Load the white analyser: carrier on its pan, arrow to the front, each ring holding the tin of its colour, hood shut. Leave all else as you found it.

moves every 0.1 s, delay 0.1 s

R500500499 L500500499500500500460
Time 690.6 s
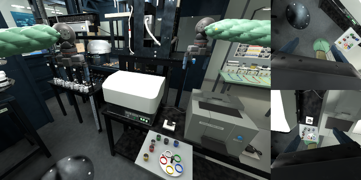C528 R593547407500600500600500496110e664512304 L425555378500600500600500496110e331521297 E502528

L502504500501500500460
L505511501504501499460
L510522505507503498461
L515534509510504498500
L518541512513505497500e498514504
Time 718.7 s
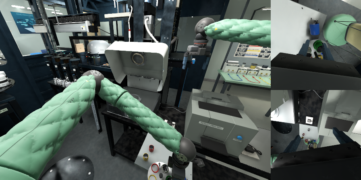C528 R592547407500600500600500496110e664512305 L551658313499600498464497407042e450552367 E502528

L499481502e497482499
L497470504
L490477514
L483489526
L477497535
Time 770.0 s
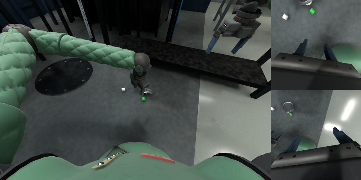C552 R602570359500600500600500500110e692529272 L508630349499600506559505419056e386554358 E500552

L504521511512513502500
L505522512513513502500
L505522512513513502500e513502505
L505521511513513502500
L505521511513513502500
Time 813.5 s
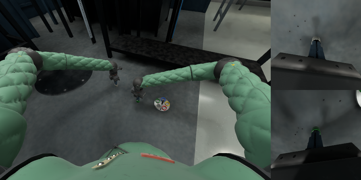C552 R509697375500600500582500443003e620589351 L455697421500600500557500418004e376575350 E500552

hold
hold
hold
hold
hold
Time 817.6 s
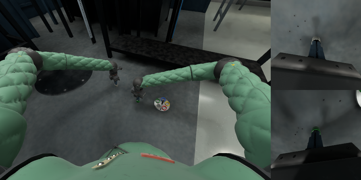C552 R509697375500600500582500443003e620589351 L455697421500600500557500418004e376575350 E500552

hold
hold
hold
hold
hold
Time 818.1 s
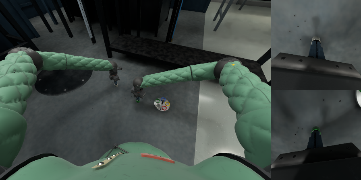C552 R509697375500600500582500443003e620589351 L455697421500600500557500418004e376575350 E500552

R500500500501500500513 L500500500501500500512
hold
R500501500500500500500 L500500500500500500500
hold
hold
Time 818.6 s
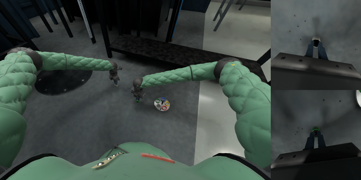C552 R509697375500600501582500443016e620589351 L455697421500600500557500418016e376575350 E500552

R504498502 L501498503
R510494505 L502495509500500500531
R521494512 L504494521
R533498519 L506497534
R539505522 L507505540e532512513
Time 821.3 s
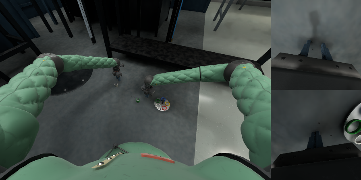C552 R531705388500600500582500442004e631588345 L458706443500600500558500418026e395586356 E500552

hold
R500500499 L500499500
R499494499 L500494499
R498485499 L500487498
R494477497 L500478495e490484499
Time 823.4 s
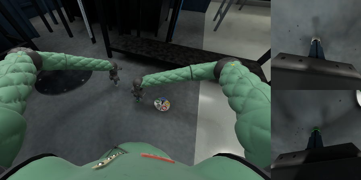C552 R509697375500600500582500442004e620589351 L455697421500600500558500418011e376575350 E500552

hold
hold
hold
R503498502 L499498503500499500500
R509495505 L498495507500497500500
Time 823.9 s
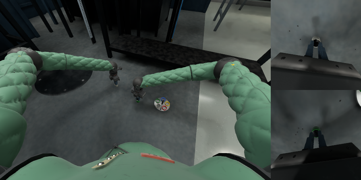C552 R509697375500600500582500442016e620589351 L455697421500600500558500418016e376575350 E500552

R519495511 L496494513500494500531
R531497518 L494496520500489500500
R540500523 L492498525500486500500
R544502525e524490489 L491500528500485500500e514505506
R541506525 L491506527500486500500
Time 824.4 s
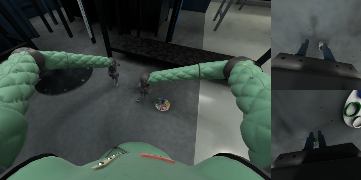C552 R524695384500600500582500442016e629585347 L452695431500600500572500430047e378576351 E500552

R537511523 L492513527501488500500
R529515517500499500500 L493517522501492500500
R516514509 L495513513500496500500
R507511504 L498509506
R503507501 L499505503
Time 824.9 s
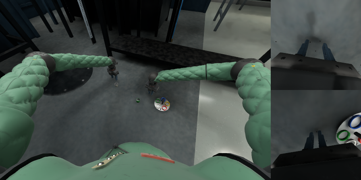C552 R539701393500600500582500443016e637585343 L448702442500600499582499443047e386582353 E500552

hold
hold
hold
R499505500500501500500 L499505499
R498509500 L498510498501500501500
R499508500 L498509498
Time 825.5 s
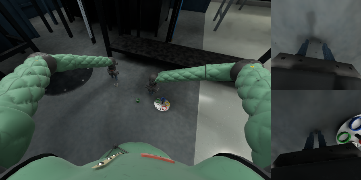C552 R540703394500600500582500442016e636586343 L448703443500600500582500442047e387584353 E500552

R500505500 L499505499
hold
R500501500 L500501500
R500501500500500500491 L500501500500500500460
hold
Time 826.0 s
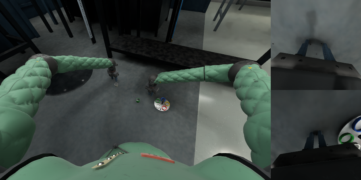C552 R539706393500600500582500442016e635587343 L447706442500600500582501442047e388585353 E500552

hold
hold
hold
hold
R500500500 L500500500
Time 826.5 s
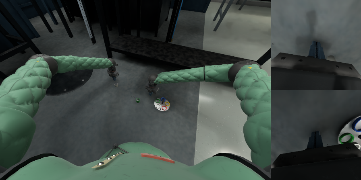C552 R539706393500600500582500442003e635587343 L447706442500600500582500443004e388585353 E500552

R499494499 L500494499e500495502
R498486499 L501487498e496490500
R494477497 L502478495e491486499
R489474494 L504474489e487484498
R479483487 L507481480e485486496
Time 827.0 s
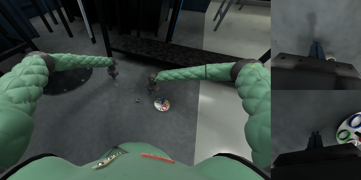C552 R538699393500600500582500442003e637584343 L448700441500600500582501443004e385580353 E500552

R469493482 L511493470e487491495
R462499477 L512499465e487494494
R459500475 L513501463e488496494
R460501476 L509505473
R463501479 L505506485
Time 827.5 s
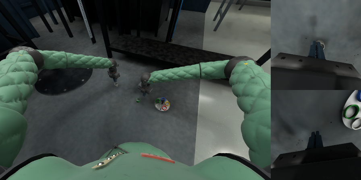C552 R521694382500600500582500442003e629585348 L453695425499600501582501443004e377574350 E500552

R474505484e480507508 L503505493
R485507490 L501503498
R494505496
R498503499
hold
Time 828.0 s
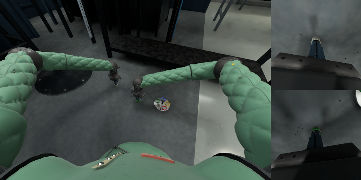C552 R509696375500600500582500442003e620588351 L455697421500600500582501443004e376575350 E500552

hold
hold
hold
R500500500501500500513 L500500500500500500512
hold
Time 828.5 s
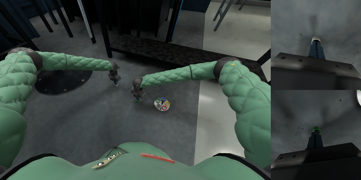C552 R509697375500600500582500442003e620588351 L455697421500600500582500443004e376575350 E500552

R500501500500500500500
hold
R503499500 L498498502
R508495501 L496495505
R518494502 L490494510
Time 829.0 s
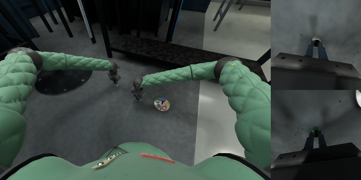C552 R510696375500600500582500442016e620588351 L454696422500600500582500442016e376575350 E500552

R530497503 L483497516
R540500504 L480504520
R544502504 L482512520
R542506504 L487516514e508512501
R536513504 L492513508e506508501
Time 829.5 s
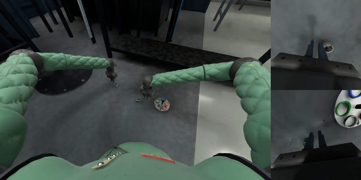C552 R529695377500600500582500442016e634584344 L446699431500600500582500443016e376577349 E500552

R527516503 L495509504e504506500
R516516501 L499506501e503505500
R506509501 Le502502500
R503505500
R501502501
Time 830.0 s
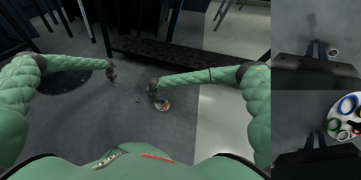C552 R539702378500600500582500442016e641586339 L444702432500600500582500443016e378579350 E500552

R500501500
hold
hold
hold
R499505500 L499505500500500499500
R499508500500499500500 L499509499
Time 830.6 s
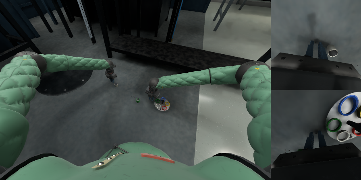C552 R539702378500600500582500442016e641586339 L444702432500600500582500443016e378579350 E500552

R499508500 L499509499
R499505500 L500505500
R500503499
hold
R500501500500500500490 L500501500500500500491
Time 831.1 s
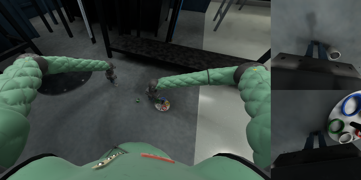C552 R539705378500600500582500443016e640587339 L444706432500600500582500443016e379582349 E500552

hold
hold
hold
R500499499 L500499499
R499492499 L501493499
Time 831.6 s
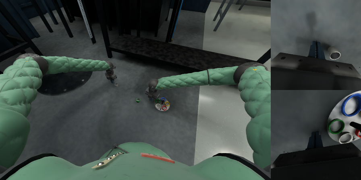C552 R539705378500600500582500443003e640587339 L444706432500600500582500442004e379582349 E500552

R496483500 L502485498
R491477500e498488505 L505477495e494485501
R484475498e493488509 L510474491e493482500
R469483496 L518481482e495487500
R456495495 L523494476
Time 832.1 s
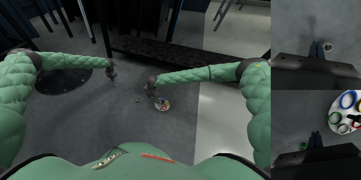C552 R530694378500600500582500443003e637583343 L448695427500600500582500443004e375574349 E500552

R451500494 L520503479
R454501495 L512506488
R465504496 L506506494
R478507497
R491506499 L501501500
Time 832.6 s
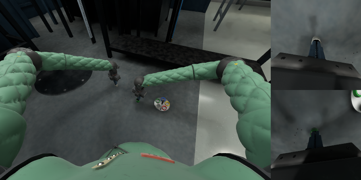C552 R510695375500600500582500443003e622587350 L455697421500600500582500442004e376575349 E500552

R497503500
hold
hold
hold
hold
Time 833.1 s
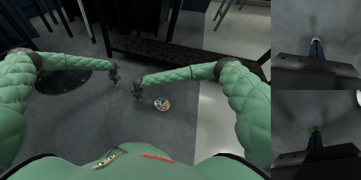C552 R509696375500600500582500443003e620589351 L455697421501600500582500443004e376575349 E500552

R501500500500500500514 L500500500500500500512
hold
hold
hold
hold
hold
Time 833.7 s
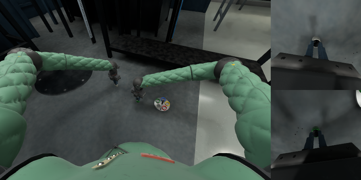C552 R509696375500600500582500443017e620589351 L455697421501600500582499443016e376575349 E500552

R498499502501499500500 L497498502
R495497505501496500500 L491494507
R492495509500492500538 L482493516501500500504
R490496511500488500500 L471496525e498500499
R489498512500485500500 L463499532e501502500
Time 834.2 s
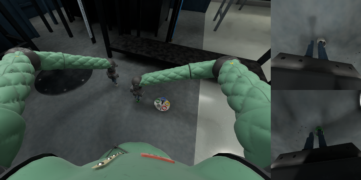C552 R506695378500600500587500451017e618587352 L449695426501600500582500442016e375574349 E500552

R489500512500483500500 L461500535
R487503515500483500500 L459500536
R485507517500484500500 L459501536500500501500
R485509516500488500500 L460502536e513511505
R487510513501494500500 L462507534e517514506
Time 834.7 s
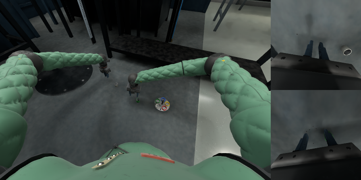C552 R499697386500600500598500479055e609586356 L427695446501600500582499442020e376578348 E500552

R492508508 L468509528e518517506
R497504504 L478509519e516515504
R500501502500500501500 L489506510
L496504504
hold
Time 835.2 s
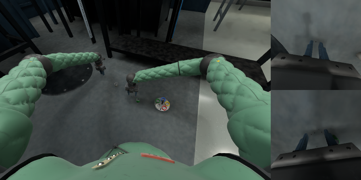C552 R497699389500600500598500482055e604588358 L414699457500600500582500442020e383584351 E500552

L501500500
L501500500
hold
hold
hold
R500505499 L500504499
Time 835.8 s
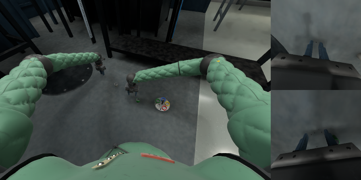C552 R497699389500600500598500482055e604588357 L414700457500600500582500442020e383584351 E500552

R499509498 L500508498
R499512497 L500512498
R499512497 L500511498
R500510498 L501510498
R500505500500500499500 L501505499
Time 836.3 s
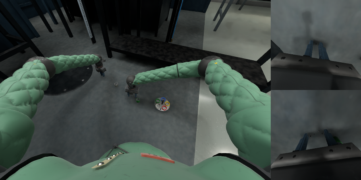C552 R496705388500600500598500482055e603591357 L414705456500600500582500442020e385587351 E500552

hold
R500501500 L500500500
R500501500500500501460 L500500500500500500487
R500501500500500500460
R500501500500500500460
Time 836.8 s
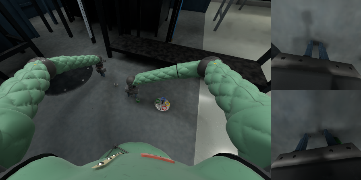C552 R496705388500600500598500482055e603591357 L415706456500600500582500442019e385588351 E500552

R500501500500500500460
R501501500500500500479
hold
R500500500 L500498500
R501495500e499495502 L501491499
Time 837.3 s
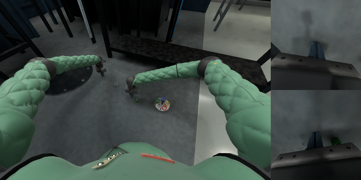C552 R496705388500600500598500482003e603591357 L415705456500600500582500442004e385588351 E500552

R502489499 L502483498
R503479497 L506476495e490483500
R505475493 L512475489
R512480488 L523482480
R518490481 L534494470
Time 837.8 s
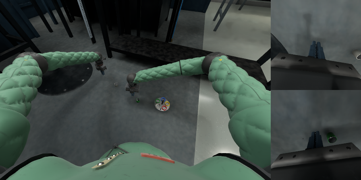C552 R498696386500600500598500482003e606586358 L419695452500600500582500443004e380581350 E500552

R522498477 L539500466e493492498
R523501477 L541500464e497492501
R518504483 L541499464
R509506490 L540500465
R504506495 L540502464
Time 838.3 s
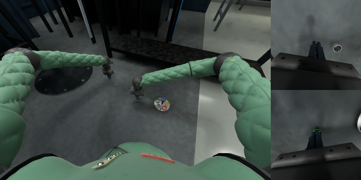C552 R508695376500600500598500482003e618583354 L440694434500600501582500443004e374574349 E500552

L536501468e505499503
L527504476e507500504
R500501500 L516506486
L506506494
L502503499
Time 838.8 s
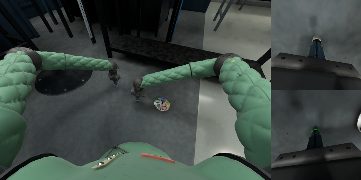C552 R509697375500600500598500482003e618584353 L455697421500600500582500443004e376574350 E500552

hold
hold
hold
hold
R500500500500500500513 L500500500500500500512
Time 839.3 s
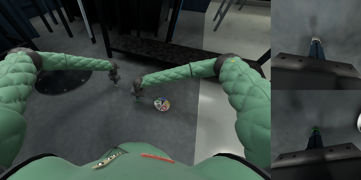C552 R509697375500600500598500482003e618584353 L455697421500600500582500442004e376575350 E500552

hold
hold
hold
hold
R504498500 L495497501
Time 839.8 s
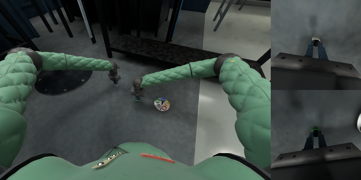C552 R509697375500600500598500482016e618584353 L455697421500600500582500442016e376575350 E500552

R511495502500500500504 L487493502500500500504
R523495504 L473493504
R536497506 L460497506e481496489
R544499508 L451500507e479496487
R548500509 L447500508e477499484
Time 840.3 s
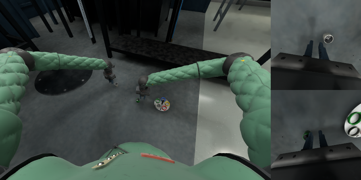C552 R522695377500600500598500482020e627581350 L441695423500600500582500442020e370573346 E500552

R548500509 L447500507e479501485
R550501508 L447501507e480501484
R550501508 L447504508e483503485
R549501508 L450508507e488505489
R548501508 L462510505
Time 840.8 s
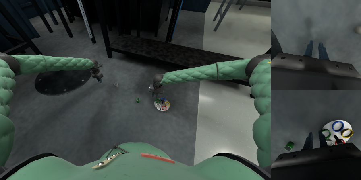C552 R549695382500600500598500482020e646576339 L411696427501600500582499442020e358573338 E500552

R548500509 L475509503
R549500509501499500500e524490480 L487506501
R549501509 L496503501
R548501509500500500500
R549502508
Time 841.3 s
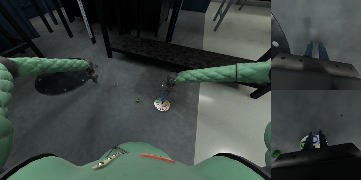C552 R576695387500600500599500483020e660571327 L402700429500600500582500442020e355575335 E500552

R547504508
R546509508
R535511505e508501490
R522509503e504500495
R511505502
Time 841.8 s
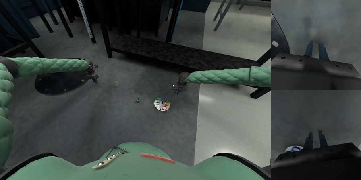C552 R598699390500600500599500483020e669570317 L402700429500600500582500442020e355575335 E500552

R504503501
hold
hold
R499504499 L500505499
R499509498 L500509498
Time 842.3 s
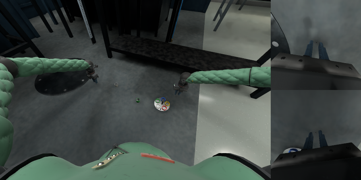C552 R600700391500600500599500483020e669571317 L402700429500600500582500442020e355575335 E500552

R499512498 L500512497
R499511499 L501512497
R499509499 L501510498
R499506499 L500506499
R500503500500501500500
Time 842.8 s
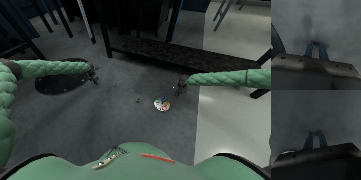C552 R600705390500600500599500483020e668573317 L402705427500600500582500442020e356578335 E500552

L500501500
hold
hold
R500501500500500500487 L500501500501500500487
hold
hold
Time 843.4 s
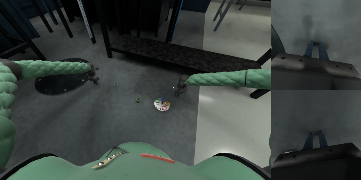C552 R600705390500600500598500482020e668574318 L402706427500600500582500442020e356579335 E500552

hold
R499500500 L500499499
R498493500 L501492499e500494502
R497485499 L503484500
R494478499 L509476500500500500500
